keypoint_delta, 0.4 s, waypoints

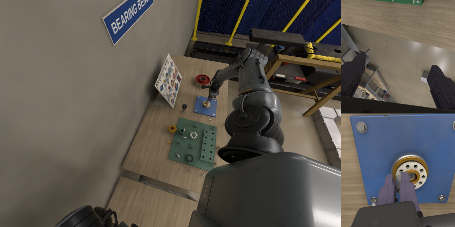R 347 822 617, 0 100 -1, -11 -1 -99, 11. L -114 526 -222, 33 76 -56, 52 35 78, 94. Base. Head -66 60. Camera 1765, 0 87 50, 100 0 0

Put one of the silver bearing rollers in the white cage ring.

R499499500503500518499500482 L500500500 B500500500 E500500
